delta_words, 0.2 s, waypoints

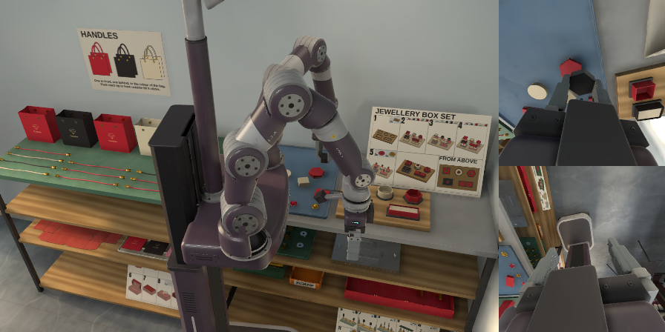R 220 871 893, 0 100 0, -15 0 -99, 94. L 239 1020 1532, 0 100 1, 73 1 -69, 44. Base. Camera 1122, -3 57 82, 100 6 0

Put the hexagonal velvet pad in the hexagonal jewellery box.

R right 0 tipaway 0 L right 80 near 107 tipnear 1 ccw 2 close 3 B500500500
